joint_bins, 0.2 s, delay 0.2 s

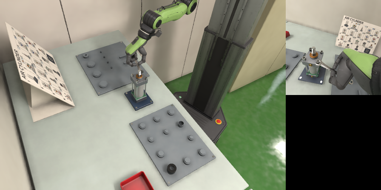R joints -2 5 105 -68 39, 482 -183 134, 7 29 -95, 86 -51 -9, 0, tips 18 34 107, 19 55 108, 7 44 64, -10 42 57. Torso joints 945. Base. Camera 1082 345 881, -50 -40 -77, -66 75 3

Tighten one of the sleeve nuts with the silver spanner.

128 128 128 129 129 1 128 128 128 128 128 128 128 128 128 128 128 128 128 128 128 128
